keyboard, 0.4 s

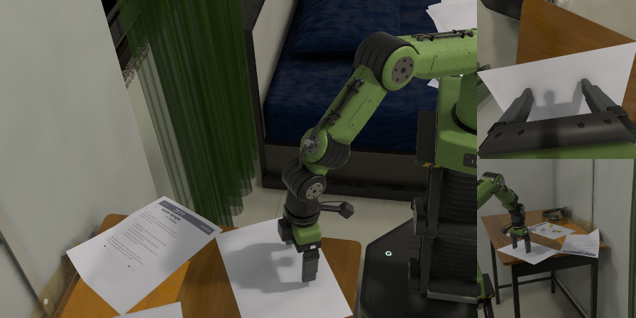R 11 1052 831, -8 100 -2, 27 0 -96, 94. Camera 1832, -8 67 74, 99 11 0

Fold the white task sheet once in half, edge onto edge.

> a42 f2 s13 i2 q1 l4
